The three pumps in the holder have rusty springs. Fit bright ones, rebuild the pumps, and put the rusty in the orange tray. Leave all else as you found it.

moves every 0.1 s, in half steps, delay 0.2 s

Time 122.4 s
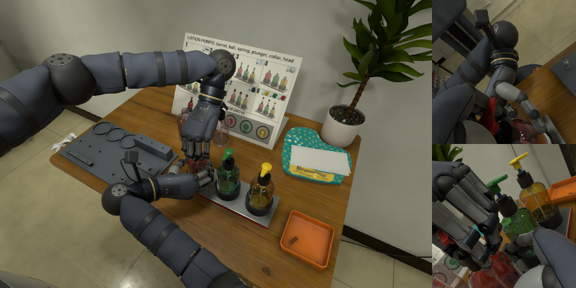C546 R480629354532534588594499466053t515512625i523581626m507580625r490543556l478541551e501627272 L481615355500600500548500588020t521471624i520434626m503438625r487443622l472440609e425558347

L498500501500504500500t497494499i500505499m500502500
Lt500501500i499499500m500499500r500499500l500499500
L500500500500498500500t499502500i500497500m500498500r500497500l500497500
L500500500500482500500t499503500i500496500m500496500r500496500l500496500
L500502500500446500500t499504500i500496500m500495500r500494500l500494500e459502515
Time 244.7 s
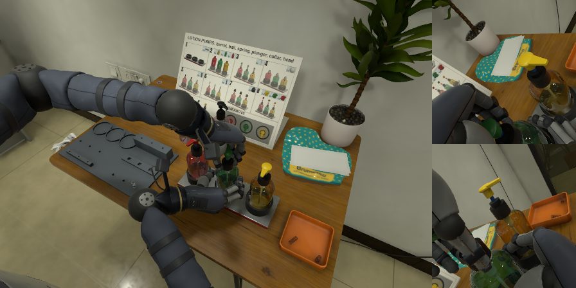C546 R501628342546534582587500451053t515512624i523580625m506580625r490543556l478542551e499635253 L501614344500600500413500451023t515475625i521436626m504438625r487439622l472438609e401566353

Rt501535492 L500500500500550500500t504469488i499520493m501508497r500502500l500502500
L500500500500574500500t503477492i499517494m501507498e478484504
L498500501500582500500t503476492
L500500500500584500500t503473490i499519493m500508497
L501500502500584500500t503470488i499520493
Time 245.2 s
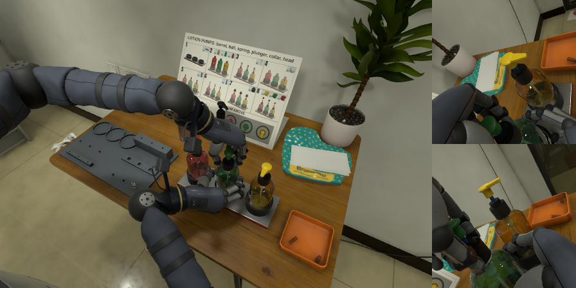C546 R501628342546535582587500451053t515512624i523580625m506580625r490543556l478542551e499635253 L501614343500600500401500488021t515472624i521434626m504438625r487442621l472441609e398564353

L500500500500586500500
L500500500500588500500
L500500500498594501500i499521493e572510487
L500500500500602500500
L502500499500604500500e600490472
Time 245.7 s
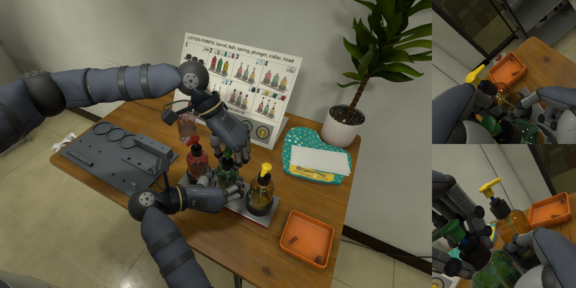C546 R501628343546535582587500451053t515512624i523580625m506580625r490543556l478542551e499635253 L501614344500600500421500562020t516471624i521434626m504438625r487443621l472441609e405569352

L500502500500604500500e608474465
L500502500501604502500e613462453
L500500500503596501500t501479493i500516495m501506498
L500500500503560501500t500494499i500505499m500502500
L498500501501524502500t500501500i500499500m500499500r500499500l500499500
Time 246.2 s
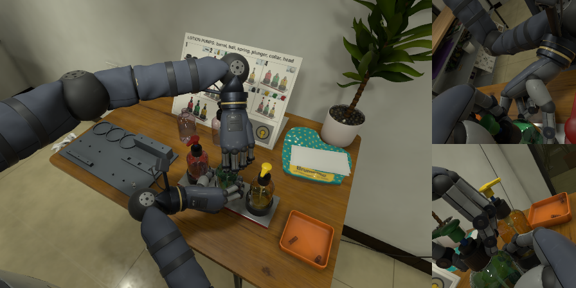C546 R501628343546534582587500451053t515512624i523579625m506580625r490543556l478542551e499635253 L502614343500600499504501600020t516471624i520433626m503438625r487443621l472441609e431565344

L496500501501500502500t500502500i499498500m500498500r500497500l500497500
L496502501503482501500t500503499i500497499m500497499r500496500l500496500
L498502501503446501500t500504500i500496500m500495500r500494500l500494500e440508535
L501500502500412500500t500511500i500489500m500486500r500485500l500482500
L499500503500396500500t499512501i500489500m500485500r500486500e384510549
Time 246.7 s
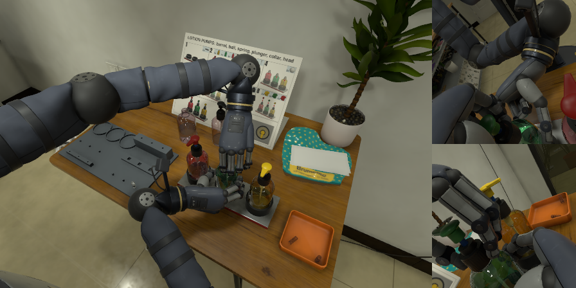C546 R501628343546534582587500451053t514512624i523579625m506580625r490543556l478542551e499635253 L501615343500600500511500599027t516474624i520430626m503435625r487439621l472438609e437563340

L498500501500392500500i501493499m501490500r500486500l501487500
L499498498500392500500r500491500l501493500e393490533
L499498498499396498500r500495500
L499498498501406497500l500499500e429458515
L500498500501416497500e450442510
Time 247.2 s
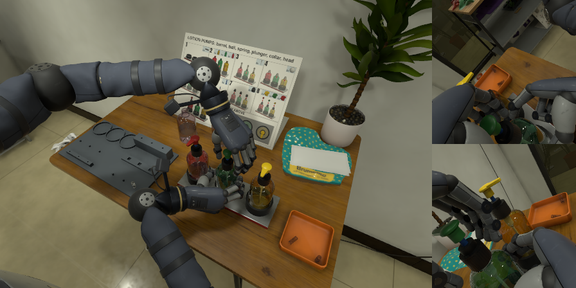C546 R501628343546534582587500451053t515512624i523579625m507580625r490543556l478542551e499635253 L501615344498600500426499567052t515487625i521419625m504420625r487420622l473418609e411564351

L500498500499422498500
L499500498499428498500
L499500498499432498500e497470499
L499500498500430500500e504490499
L500500500500422500500
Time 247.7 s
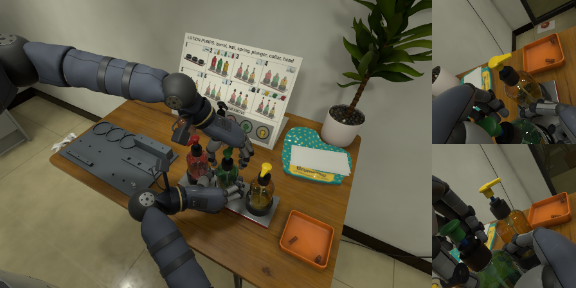C546 R501628343546534582587500451053t515512624i523579625m507580625r490543556l478542551e499635253 L501614344500600500400500500053t515487625i521419625m504420625r487419622l472417609e400551353

L503498501500416500500
L502498499500408500500
L502500499501400502500
L502500499501394502500e587504481
L502500499503392501500
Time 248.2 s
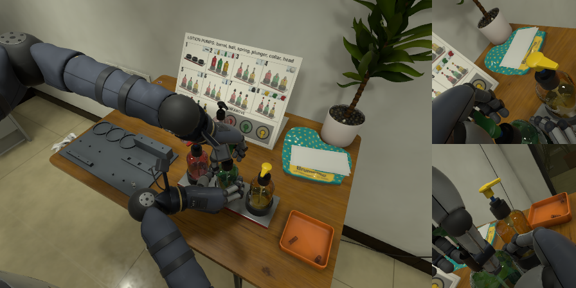C546 R501628343546534582587500451053t515512624i523579625m507580625r490543556l478542551e499636253 L501614343500600499428499431053t515487625i521419625m504420625r487419622l472417609e406550353

L500502500503394501500e591512469
L499504498501394502500
Re500502500 L500500500499394503500e583524459
L499500498499396503500t500497500i500503500m500503500r500502500l500502500
L499500496499422503500t500489500i500511500m500511500r500511500l500510500
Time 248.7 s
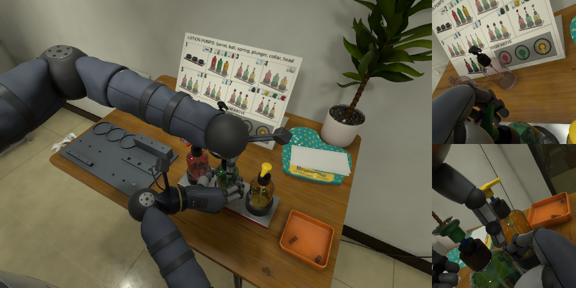C546 R501628343546534582587500451053t515512624i523579625m507580625r490543556l478542551e499635253 L501614344501600500516500401053t515487625i521419625m504420625r487419622l472417609e428553346

L499502496499456503500t500488500i500512500m500512500r500512500l500511500
Lt500488500i500512500m500512500r500512500l500511500
L500500500500498500500t500489500i500511500m500511500r500511500l500511500
Lt500498500i500504500m500506500r500505500l500505500
L500500500500502500500t501496499m500501499r500505500l500506500
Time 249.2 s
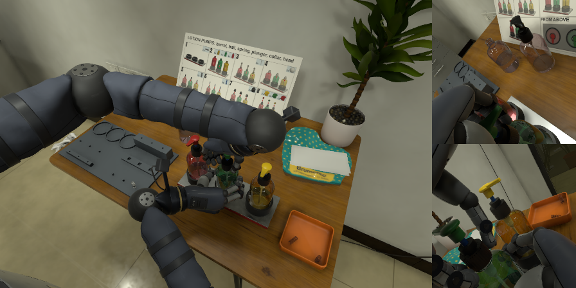C546 R501628343546534582587500451053t515512624i523579625m507580625r490543556l478542551e499635253 L501614343500600500560500420026t515475625i521433625m504434626r487433622l472430610e439559339

Lt502483495i499506498m500504498
Lt503472490i499512496m500507497
L500500500500502500500t503468487i499516494m500509496
L500500500500534500500t503470488m500510496e480484514
L498500501500576500500t503470488i499518494m501512495r500502500l500501500
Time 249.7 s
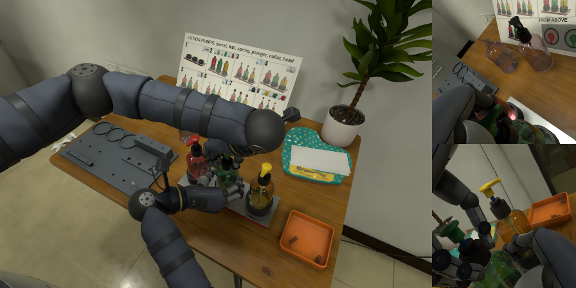C546 R501628343546535582587500451053t514512624i523579625m507580625r490543556l478542551e499635253 L501614343500600500559500420022t515471624i521435625m504435626r487440622l472438610e439558339

Ri499483497 L496498501500600500500
L496498501500604500500t501471488m501511496
L498500501500582500500e431502532
L500500500500556500500
L501500502499540498500
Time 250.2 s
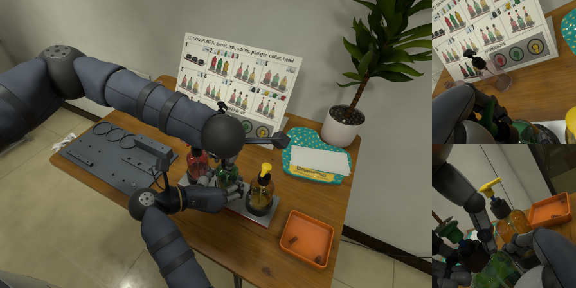C546 R501628343546535582587500451053t514512624i524579625m507580625r490543556l478542551e499635253 L501615343499600500491500400021t517471624i521435625m504435625r487442622l472439610e427554346

L501498502499536498500
L501498502500536500500
L501500502500538500500
L501500502500558500500
Re500500500 L498500501497582499500t499471489e431496515
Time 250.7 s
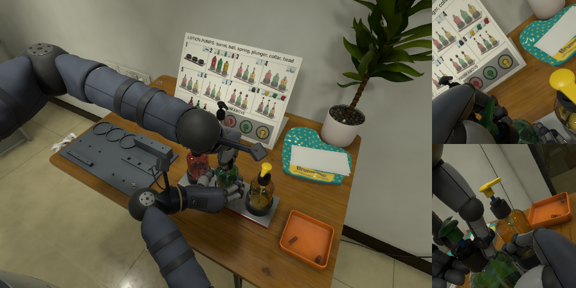C546 R501628343546535582587500451053t514512624i524579625m507580625r490543556l478542551e499635253 L501615343499600500456500410021t516471624i521435625m504435626r487442622l472439610e416554350

L499498503499576498500
L499498503499552498500
L503500501499536498500
Rt503536491 L503500501499530498500
L501498502500530500500
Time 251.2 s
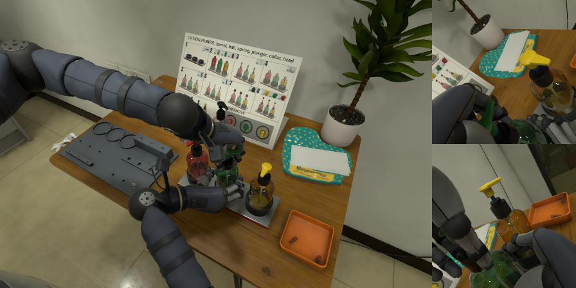C546 R501628343546535582587500451053t515512624i524579625m507580625r490543556l478542551e499635253 L501615343499600500415499448021t516471624i521435625m504435626r487442622l472439610e404554353

L499498503500530500500
Re500500500 L501498502500530500500e490494502
R500500500 L500500500500492500500
hold
hold
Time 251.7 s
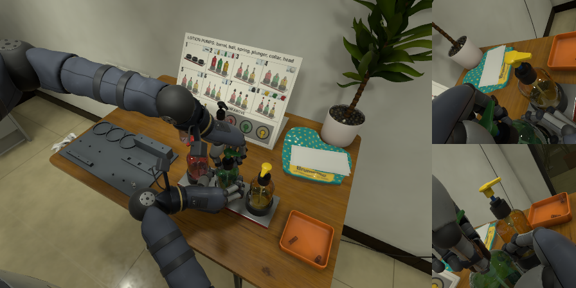C546 R501629343546535582587500451053t515512624i524579625m507580625r490543556l478542551e499635253 L501615343499600500405499470021t515471624i521435625m504435626r487442622l472439610e400554353

hold
hold
Rt502522497i499490499m499489498 L500500500500492500500t501482494i500511497m501507497
Rt500504500i500498500m500498500 L500498500500484500500t500497500i500502500m500501500
Rt500499500i500501500m500501500 L500500500500484500500t500501500i500499500m500499500r500499500l500499500
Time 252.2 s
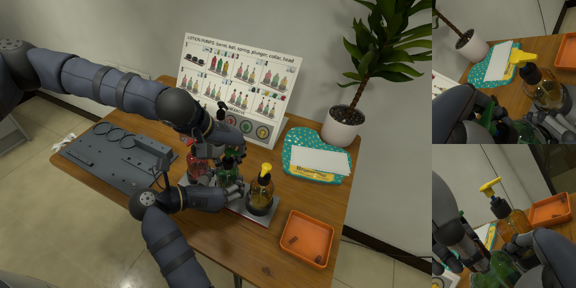C546 R501628343546535582587500451053t515512624i524579626m507580625r490543556l478542551e499635254 L501615343500600500408500461021t513471624i521435625m504435626r487442622l472439610e401554353

Rt500498500i500503500m500502500 L500500500500490500500t500502500i499497500m500498500r500497500l500497500
Rt500498500i500504500m500504500 L500500500500494500500t501502500i499496500m500497500r500495500l500495500
Rt500495500i500506500m500506500r500499502l500499501 Lt501506500i500494500m500494500r500491500l500491500
Rt500492500i500508500m500509500l501497503 Lt501513500i500487500m500487500r500485500l500484500
Rt500495500m500505500r500499505l501497504 Lt501512500r500487500l500484500
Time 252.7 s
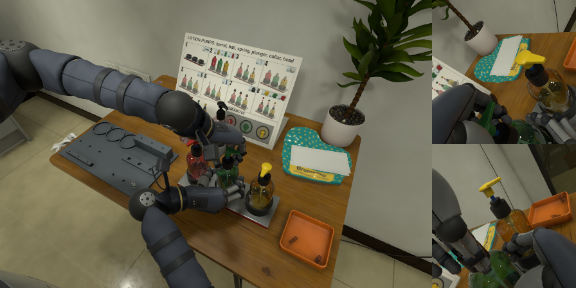C546 R501629343546535582587500451060t515508624i524583626m507584625r490543556l478542551e499635253 L501615343500600500412500452028t513474625i521431626m504431626r487438622l472435610e402554353

Rl501499505 Li500493499m500494499r500488500
Rt500501500i499501500r500499507l500500504 Li500498500
Rr500499505l500500502
Rr500499503l500500502 Lt501500500
Rr500500502 L500492500
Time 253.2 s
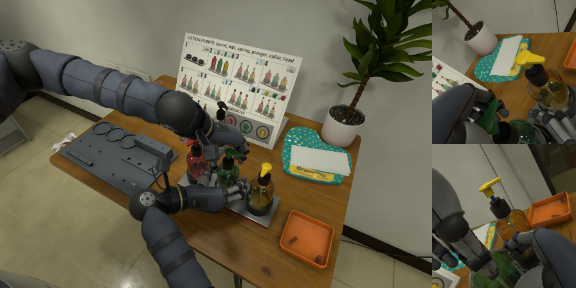C546 R501629343546534582587500451073t515503624i524590626m507590625r490541563l478539557e499635253 L501615343500600500412500452053t514487625i521419625m504420625r487420622l472418610e402554353

Rl500500502 L500482500
L500464500
L499448498
Rl501500501 L500438500500496500500
L500438500501488502500t500496500i500503500m500503500r500504500l500502500
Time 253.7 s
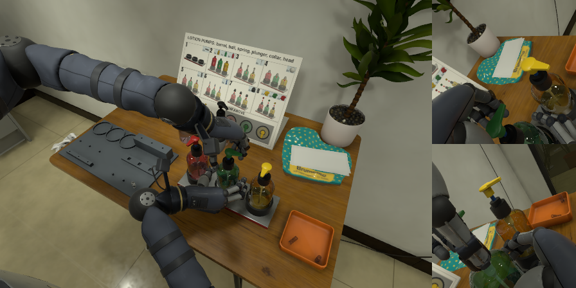C546 R501629343546534582587500451072t515503624i523590626m507590625r490540566l478539559e499635253 L501609343500600500412500452053t515487625i521419626m504420625r487419622l472418610e402552353

L503448501500474500500t500495500i500505500m500505500r500505500l500508500
L503464501500464500500t500495500i500505500m500505500r500505500l500503500
L503480501500464500500t500495500i500506500m500505500r500505500l500503500e525476493
L503492501500470500500t500496500i500505500m500504500r500504500l500503500e523484494
L501498502500482500500t500498500i500502500m500501500e513490495
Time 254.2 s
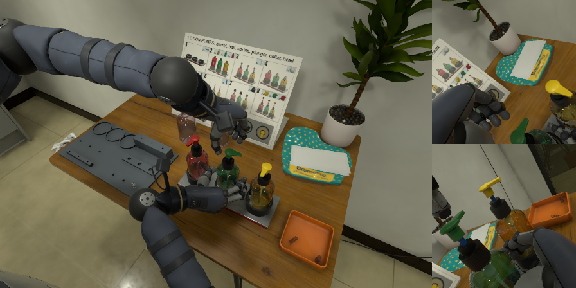C546 R501629343546534582587500451072t515503624i523590626m507590625r490540566l479539560e499635253 L502596343500600500424500435043t515482625i521424626m504425625r487425622l472423610e404544352

Lt500489498i500507499m500503500
Lt500496499i500503499m500501500
Lt499500500i500500499
L499500498500502500500t500504501i500497500
L499502498500508500500
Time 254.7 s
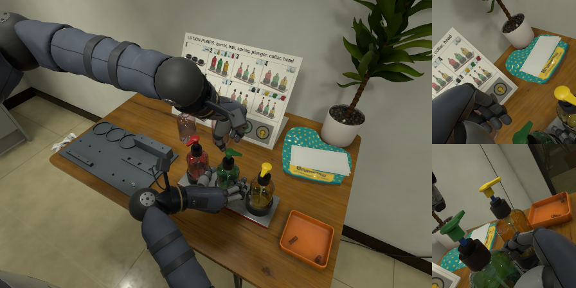C546 R501628343546534582587500451072t515503624i523590626m507590625r490540566l479539560e499636254 L502596344500600500432500427029t515474624i521432625m504429625r487428622l472426610e407542351

L500504500500516500500
L500512500500522500500
L500522500500522500500
L500532500500514500500
L500536500500506500500
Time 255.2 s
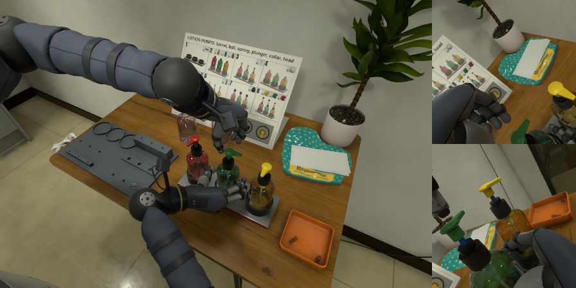C546 R501629343546534582587500451072t515503624i523590626m507590625r490540566l479539560e499635254 L502597344500600500423500436034t515477625i521429625m504429625r487428622l472426610e405543352

L500530500
L500520500500504500500
L500508500500532500500
L497502499500566500500e465496504
L498500501499582498500
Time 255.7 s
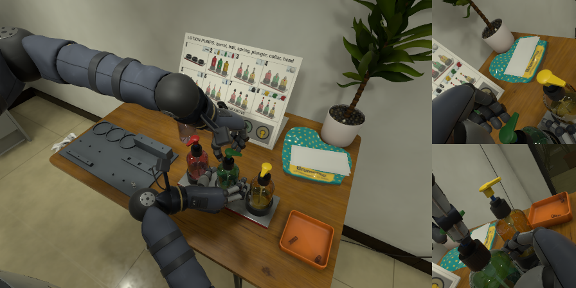C546 R501629343546534582587500451072t515503624i523590626m507590625r490540566l479539560e499636254 L502605344499600500418500443034t515477625i521429625m504429625r487428622l472426610e404548353

L501498502499582498500
L501500502498578501500
Re500502500 L503498501500578500500e509530501
L500500500499580498500
L500500500499586498500e539536496
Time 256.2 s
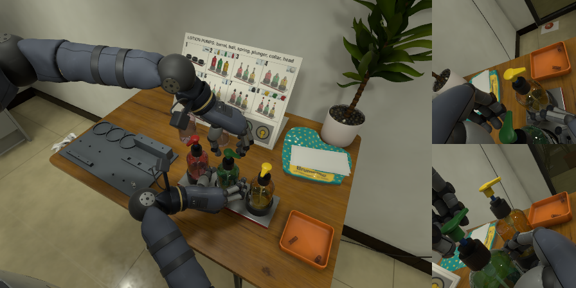C546 R501629343546534582587500451072t515503624i523590626m507590625r490540566l479539560e499635253 L501605344499600500401499511034t515477625i521429625m504429625r487428622l472426610e399551354

L500500500500594500500
L502498499500600500500
L501500497500602500500
L501500497500604500500e607500465
L499502498500604500500e610472458
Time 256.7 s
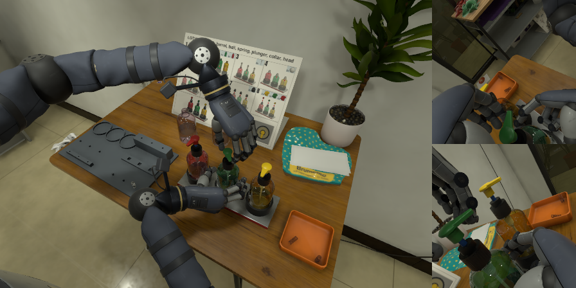C546 R501629343546535582587500451072t515503624i523590626m507590625r490540566l479539560e499635254 L502605344500600500442500581034t515477625i521429625m504429625r487428622l472426610e411560352

L500500500501580502500
L501498502503538501500
L498498501503508501500t500503500i500497500m500497500r500497500l501497500
L496500501503496501500
L498500501501488502500t500503500
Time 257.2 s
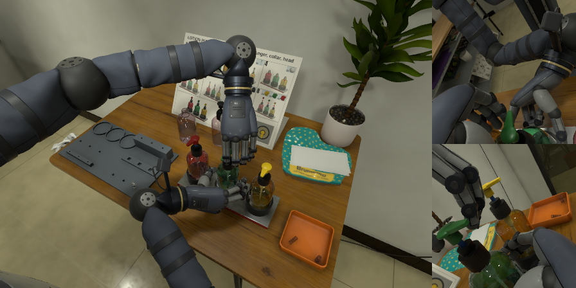C546 R502629343546534582587500451072t515503624i523590626m507590625r490540566l479539560e499636254 L502605343500600499502501600034t515477625i521429625m504429625r487428622l472426610e433558343

L501500502500480500500
L501492502500476500500t500507500i500494500m500494500r500494500l500494499
L500480500500478500500
L499470498500484500500e482480509
L499462498500492500500e489476504
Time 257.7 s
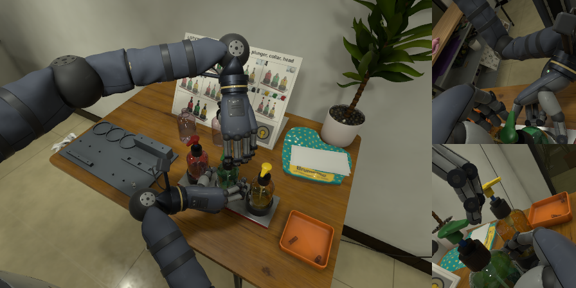C546 R501629343546534582587500451072t515503624i523590626m507590625r490540566l479539560e499636254 L502604344500600500487500599046t515483625i521423625m504423625r487422622l473420609e429558345

L500462500e498476501
L500472500
R500498500 L501484502
L500494500
hold
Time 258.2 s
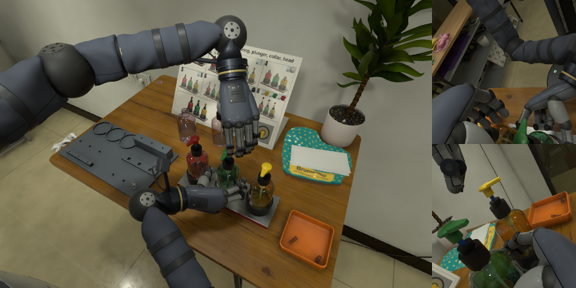C546 R501629343546534582587500451072t515503624i523590626m507590625r490540566l479539560e499635253 L502595344500600500482500598052t515487625i521420625m504420625r487419622l473418609e427553346

hold
hold
L500500500500484500500
L500500500500466500500
L498502501500442500500
L498502501502420499500e417494528
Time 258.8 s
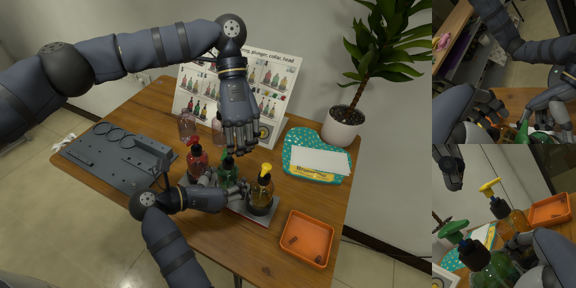C546 R501628343546534582587500451072t515503624i523590626m507590625r490540566l479539560e499635253 L502595344500600500478500598052t515487625i521420625m504420625r487419622l473418609e426552347

L498502501502406499500
L499502498499404498500e414466516
L501504497499408498500
L502504499499412498500e452428496
L499504498499418498500
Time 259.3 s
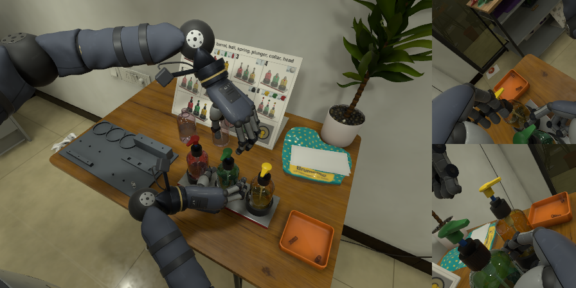C546 R501629343546534582587500451072t515503624i523590626m507590625r490540566l479539560e499635253 L502596344499600500419499559052t515487625i521420625m504420625r487419622l473417609e406549352

L499504498500426500500
L499508498500432500500
L500520500500440500500e520438478
L500534500499452498500e525460482
L502546499500470500500
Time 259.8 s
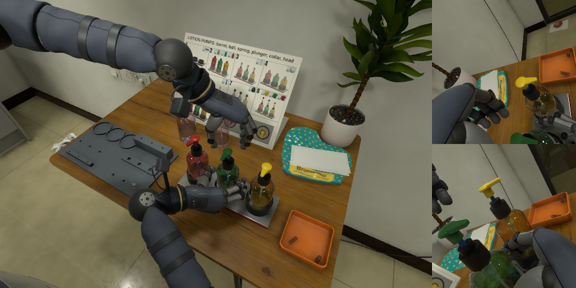C546 R501628343546534582587500451072t515503624i523590626m507590625r490540566l479539560e499635253 L502597344499600500400499491052t515487625i521420625m504420625r487419622l473417609e400530349

L500552500
L500552500
L498546501
L500534500
Rt500503500i500498500m499497500 L500522500
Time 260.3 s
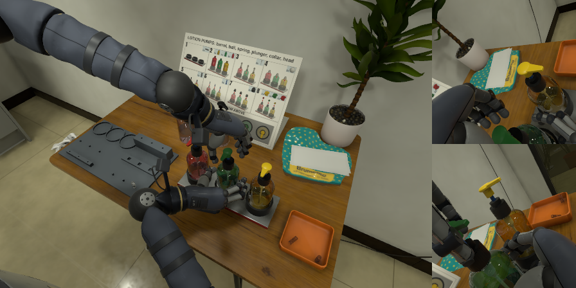C546 R501629343546534582587500451072t515503624i523590626m507590625r490540566l479539560e499635253 L502609344499600500405499468052t515487625i521420625m504420625r487419622l473417609e406528348

Rt500512500i500490500m499488500 L500512500
Ri500490500m500488500
Rt500511500i500490500m500488500
Rt500499500i500496500m500499500
Rt501511499i500496499m500495498r500500499l500500499
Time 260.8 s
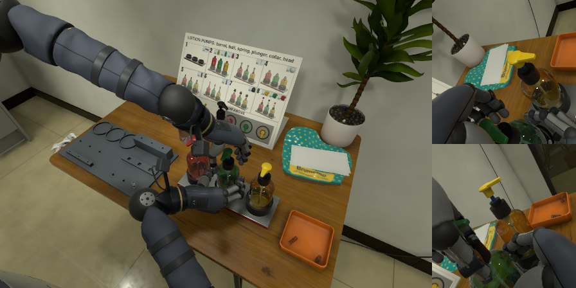C546 R501628343546534582587500451057t515510625i523582626m506582626r490540566l479539560e499635253 L502615344499600500405500468052t515487625i521420625m504420625r487419622l473417609e407532349

Rt502526496i499491499m500489497r500500497l500500497
Rt503537492i499485498m499484496
Rt502535492r500500497l501500497
Rt502536491i499482497m499481495r500500497l501501498
Rl501501498
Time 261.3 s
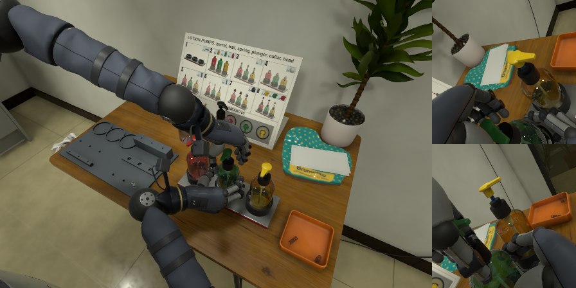C546 R501629343546534582587500451054t515512624i524581625m506581625r490540564l479539557e499635253 L502615344499600500405499468052t515487625i521420625m504420625r487419622l473417609e407532349

Rr500500497l500500498
hold
Rr500500497l500500498
L501500497
Lt500495500i500503500m500503500r500504500l500505500
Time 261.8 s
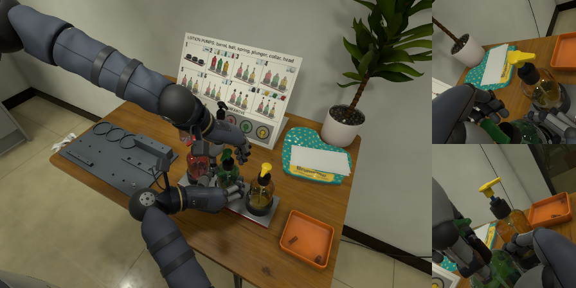C546 R501628343546535582587500451053t515513624i524580625m506581625r491540560l479540554e499635253 L502615344499600500405499468052t515487625i521420625m504420625r487419622l473417609e407532349

Ri498482497r499501498l500501498 Lt500486500i500511500m500512500r500512500l500513500
Li500512500m500512500r500512500l500514500
Lt500488500i500511500m500512500r500513500l500513500
Rr500502499l500501499 Li500508500m500507500r500505500l500504500
Lt500495498i500500499m500500499
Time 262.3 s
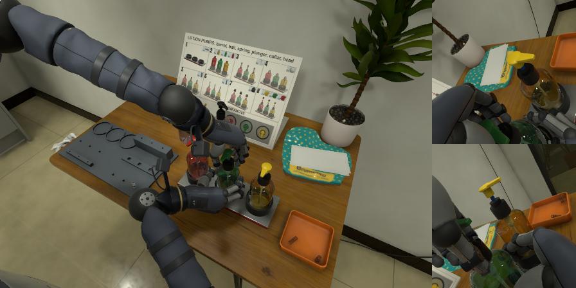C546 R501628343546534582587500451053t515513624i523581625m506581625r490541557l478541551e499635253 L502615343499600500405499468029t515475625i521431625m504431625r487431622l473431609e407532349

Lt502484495i500505498m500500499
Lt503474489i499511496m501503497
Lt503474490i499514496m501506498
Lt503474490i499517495m500509497r500503500l500502500
Lt503475491l500503500
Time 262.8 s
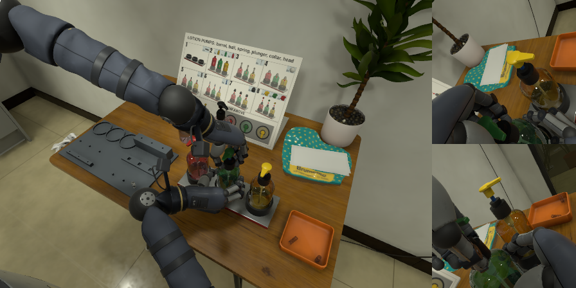C546 R501628343546535582587500451053t516513624i523581625m505581625r490543556l478542551e499635253 L502615343499600500405499468022t515469623i521432625m504433624r487434622l473433609e407532349

Rt500535491m501481495 L500498500
hold
L500498500500502500500
L499500498500520500500e497494499
L500500500500544500500
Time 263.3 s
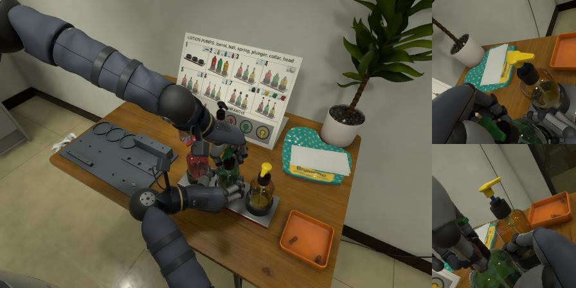C546 R501628343546535582587500451053t516513624i524581625m507581625r490543556l478542551e499635253 L502615343499600500405499468021t515470623i521433625m503435624r487437622l473436609e407532349

L503498501499554498500e481530511
L502498499499556498500e471570521
L500500500500558500500
L500500500500562500500
L502500499500564500500
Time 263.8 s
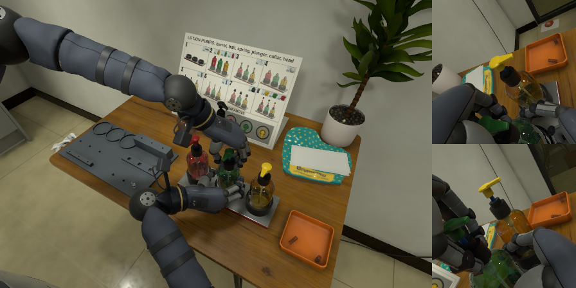C546 R501628343546535582587501451053t516513624i524581625m507581625r490543556l478542551e499635253 L501615343500600500400500508021t516470624i521433625m503435624r487437622l473436609e403539351

L501500497500566500500
L501500497500566500500
L502500499498564501500
L502498499498564501500t501474490e555526488
L501500497500566500500
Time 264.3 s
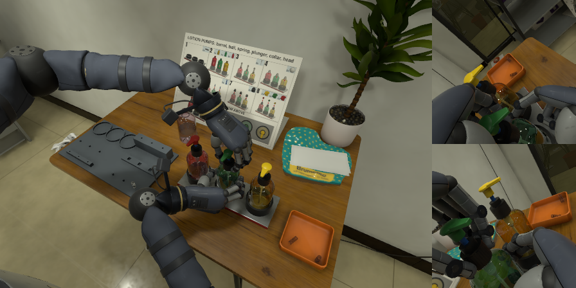C546 R501628343546535582587501451053t516513624i524581625m507581625r490543556l478542551e499635253 L501615344500600500421500562021t516470624i521433625m503435624r487437622l473436609e406556353

L501500497500566500500
L501500497500566500500e568500477
L501500497501564502500
L501498497501564502500
L501498497501566502500t500474490
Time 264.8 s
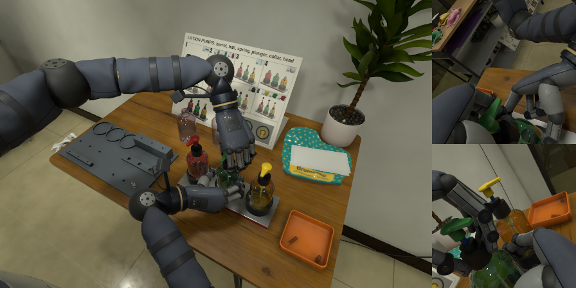C546 R501629343546535582587500451053t516513624i524581625m507581625r490543556l478542551e499635253 L502615344501600500469501595021t516470624i521433625m503435624r487437622l473436609e421561349

L499500498501566502500
L499500496501554502500
L499500496501528502500
Rt499535491i499482497 Lt496475490i500518494m501507497
hold
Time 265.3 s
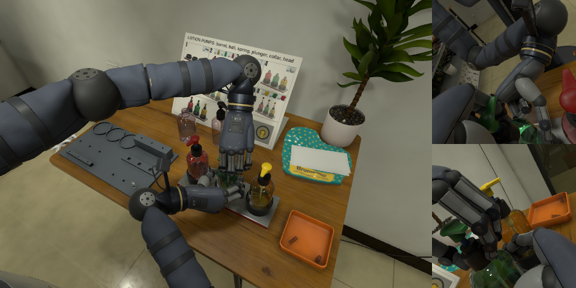C546 R501628343546535582587500451053t516513624i524580625m507581625r490543556l478542551e499636253 L502615343500600499521501598020t519469624i521432625m503436624r487437622l473436609e438561340

hold
L502500499500504500500t497486496i499510498m501503499
Lt500499500i500501500m500501500
L499500498500500500500t500501500i500499500m500499500r500498500l500498500
L497500499501486502500t499502500i500498500m500497500r500497500l500497500
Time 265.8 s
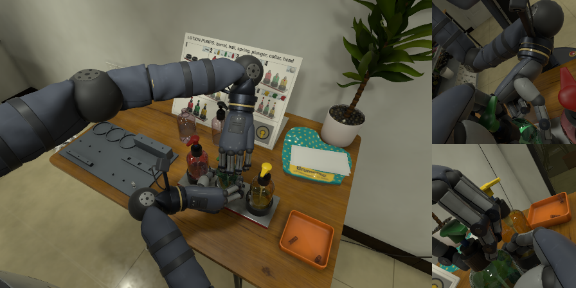C546 R501628343546534582587500451053t515513624i524580625m507581625r490543556l478542551e499635254 L502615343500600500523500597021t520470624i521432625m503436624r487437622l473436609e440561339

L498500501501452502500t498503500i500496500m500495500r500495500l500496500e450496531
L501500502500416500500t498508500i500493500m500492500r500490500l500490500
L498500501500400500500t496516500i500488500m500487501r500486500l500485500
L498500501499396498500t497512500i500493500r500488500l500487500e387492546
Rt502535491i498483497 L498498501501396497500t497507500
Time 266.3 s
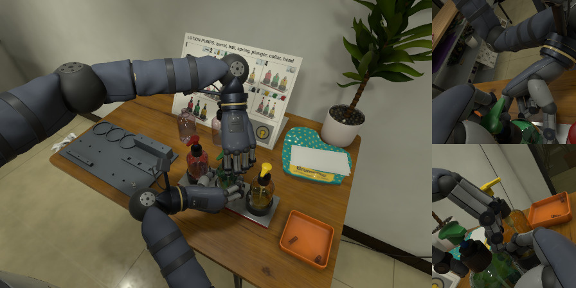C546 R501628343546534582587501451053t514513624i525580625m507581625r490543556l478542551e499635253 L502615343499600500480500598035t519477624i521425625m503429625r487429622l473428609e430561345

L500498500499398498500m501498500
L500498500499406498500t499500500e426458514
L500500500499414498500e457428505
Rt503536491 L499498498499430498500t500491500i500508500m500508500r500508500l500508500
L499498498499456498500t500488500i500512500m500512500r500512500l500513500
